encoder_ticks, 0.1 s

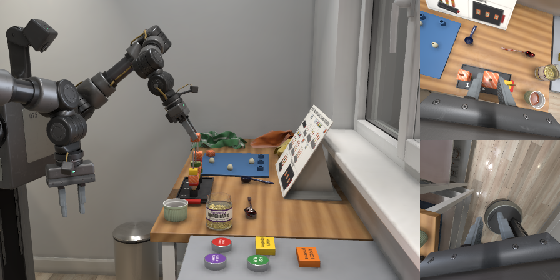R joints 125 41 -115 134 -72 18 45, 400 -268 102, 0 0 -100, -71 -71 0, 32. L joints 135 27 -118 121 -73 0 13, 547 233 205, 52 13 -85, 24 -97 0, 31. Torso joints 655. Base. Camera 1056 -1172 511, -30 93 -21, 95 31 0
3471,2518,744,3577,1232,2255,2565,32,3584,2356,706,3429,1221,2045,2196,31,655,0,0,2048

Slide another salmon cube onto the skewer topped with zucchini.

3471,2518,744,3576,1232,2255,2564,32,3570,2355,702,3435,1224,2027,2204,26,655,0,0,2048
